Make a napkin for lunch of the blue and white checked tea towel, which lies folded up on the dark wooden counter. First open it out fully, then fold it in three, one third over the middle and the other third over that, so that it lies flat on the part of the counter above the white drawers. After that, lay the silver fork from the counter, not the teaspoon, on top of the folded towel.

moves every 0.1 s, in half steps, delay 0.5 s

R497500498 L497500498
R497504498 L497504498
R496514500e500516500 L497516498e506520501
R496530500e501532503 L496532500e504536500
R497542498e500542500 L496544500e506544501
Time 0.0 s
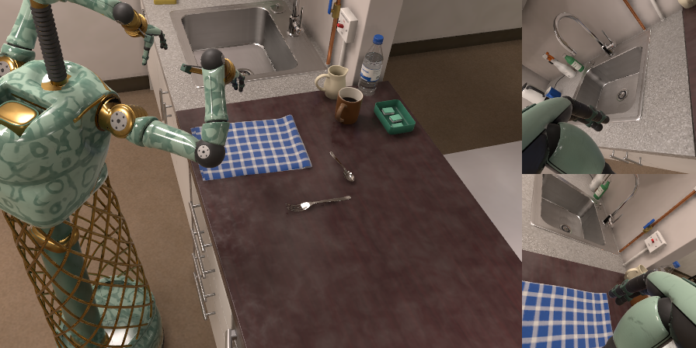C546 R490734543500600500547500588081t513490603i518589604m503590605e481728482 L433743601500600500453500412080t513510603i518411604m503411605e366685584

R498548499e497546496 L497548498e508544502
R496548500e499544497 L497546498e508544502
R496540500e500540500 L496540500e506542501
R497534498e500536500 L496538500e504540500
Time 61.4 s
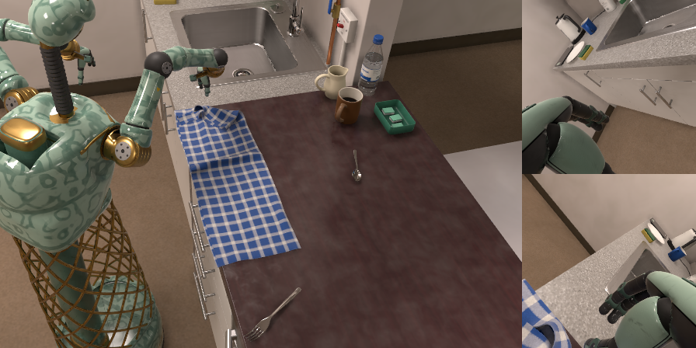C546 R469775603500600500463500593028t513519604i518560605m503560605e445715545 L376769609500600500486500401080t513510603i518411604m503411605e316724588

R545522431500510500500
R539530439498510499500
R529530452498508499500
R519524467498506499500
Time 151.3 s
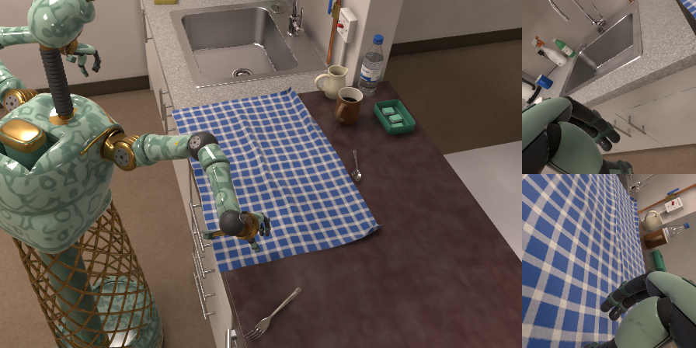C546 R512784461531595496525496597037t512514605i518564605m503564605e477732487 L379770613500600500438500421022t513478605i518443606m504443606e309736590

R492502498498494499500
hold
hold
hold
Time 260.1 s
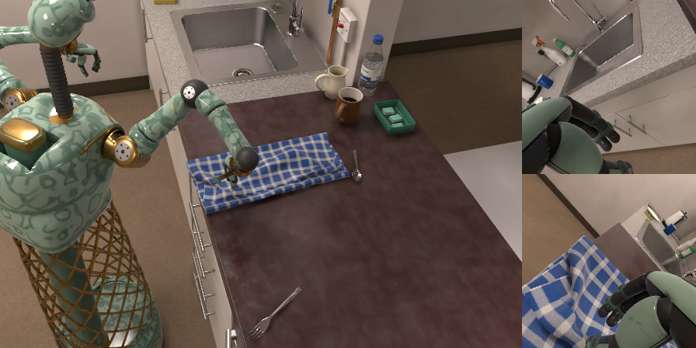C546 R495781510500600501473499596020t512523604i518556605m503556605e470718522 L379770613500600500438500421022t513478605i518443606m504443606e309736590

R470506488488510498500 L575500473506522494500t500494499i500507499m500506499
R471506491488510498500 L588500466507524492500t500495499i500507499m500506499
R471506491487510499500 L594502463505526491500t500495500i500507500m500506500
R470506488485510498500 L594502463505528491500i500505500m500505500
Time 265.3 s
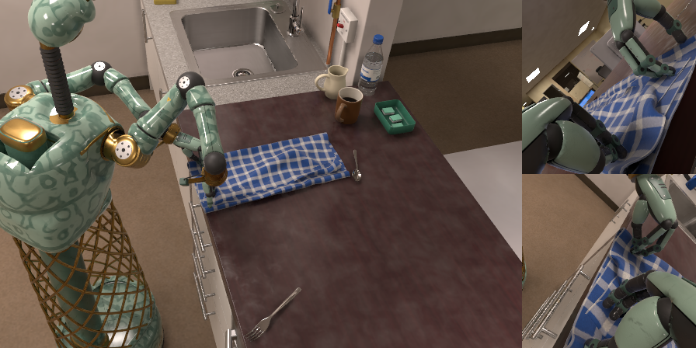C546 R480790501502597478491522597031t513522604i518567605m503563605e467718530 L473792536541591491412542521000t511459602i517464603m504458605e396750582

Rt500499501
Ri500498500
Rt500498501
Rt500498500m500499501
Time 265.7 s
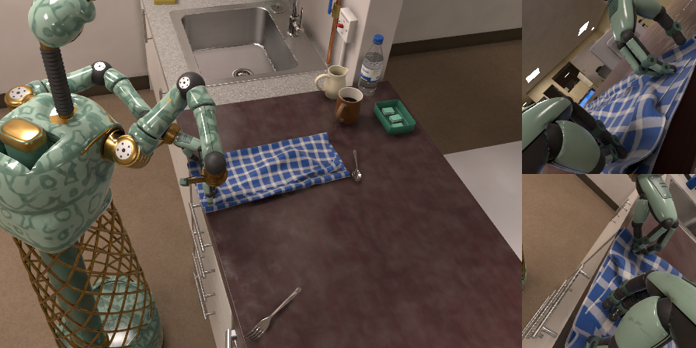C546 R480790500502597477491523597025t513526603i518566605m503561605e466718531 L473792536541591491412542521000t511459602i517464603m504458605e396750582

R498504495
R501502487
R503502479t500499500i500498500
R505502475
R503502479
Rt500490500i500499500m500506499
R498502495m500506499
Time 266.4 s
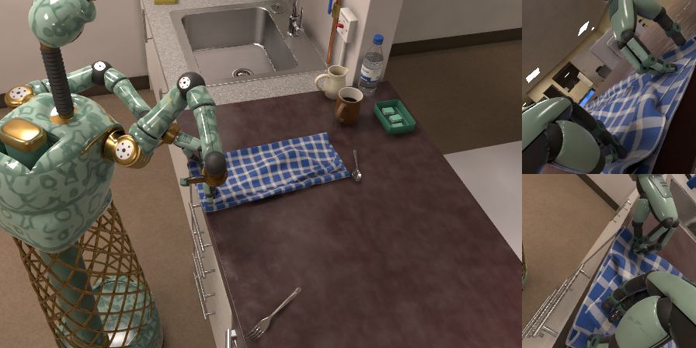C546 R480790500502597477491523597027t513523604i518566605m503560605e467718530 L473792536541591491412542521000t511459602i517464603m504458605e396750582

Rm500506499
Rm500504500
hold
Ri499498500m500502501
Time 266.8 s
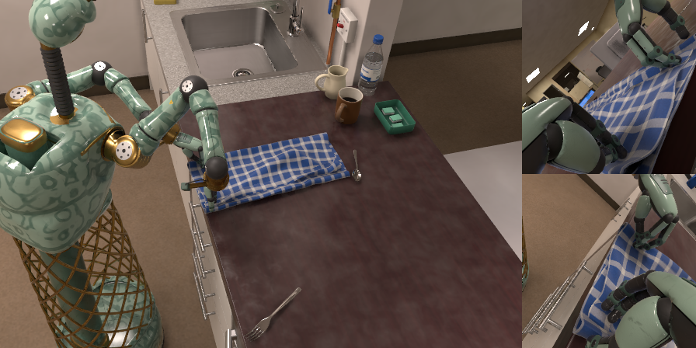C546 R482790496502597477491523597029t513522604i518566605m503561606e469718527 L473792536541591491412542521000t511459602i517464603m504458605e395750582

hold
Ri499497500
hold
hold
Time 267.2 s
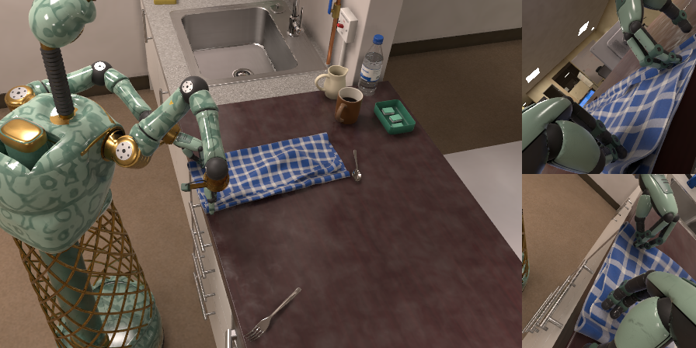C546 R482790496502597477491523597041t513513604i517567605m503567605e469718527 L473792536541591491412542521000t511459602i517464603m504458605e395750583

R501502489i500497500m500501501
R504502481m500500501
R506504478
R506504476
R504504481m500496500
Rm500494500 Lt507472482
Rm500493500
Rm500493500
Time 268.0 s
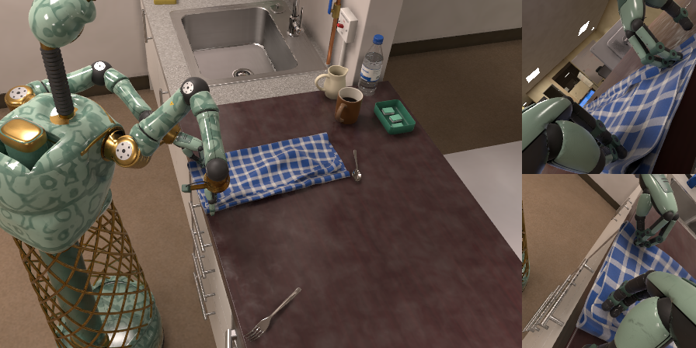C546 R482790494502597477491523597042t513513604i517565605m504569606e470719525 L473792536541591491412542521000t511459602i517464603m504458605e395750583

Ri501500500
hold
Rm500501499
Rm500502499 Lt507472481
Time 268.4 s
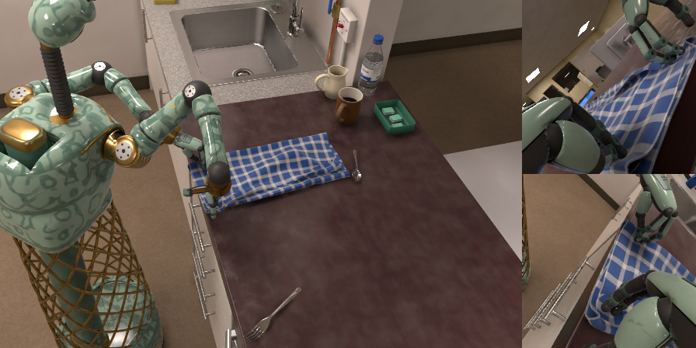C546 R483790492502597478491522597041t513513604i517564605m504569606e471719523 L473792536541591491412542521000t511459602i517464603m504458605e396750582

Rm500503500
hold
hold
Rm499502500
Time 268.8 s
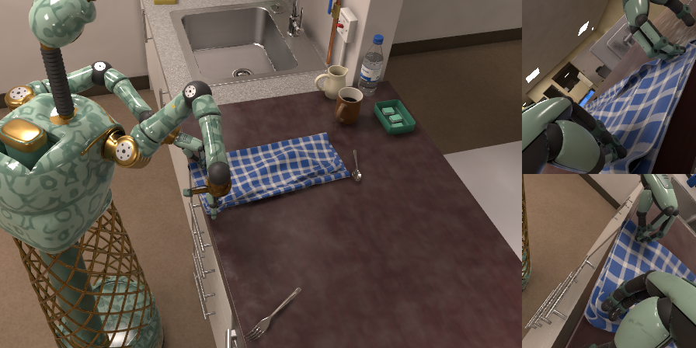C546 R483790492502597477491523597039t513513604i518565605m504564605e471719523 L473792536541591491412542521000t511458602i517464603m504458605e395750583

R497492501
R496472503498500499500
R501466514
R509474533i499501500m500499500
R519486545
R524496548
R525498549
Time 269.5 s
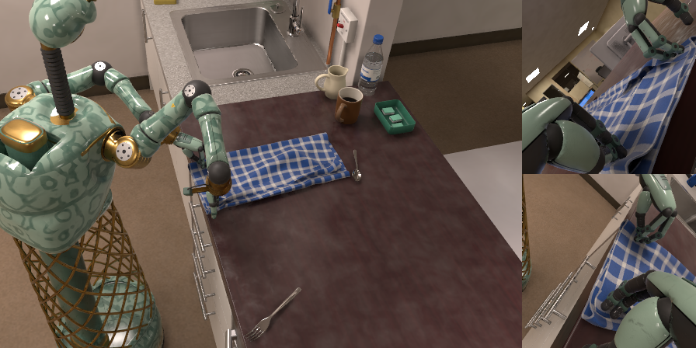C546 R483787492502597477492524597040t513513604i518565605m503567605e469718525 L473792536541591491412542521000t511458602i517464603m504458605e395750583

R525498550
R521500548
R519500540
R512498527
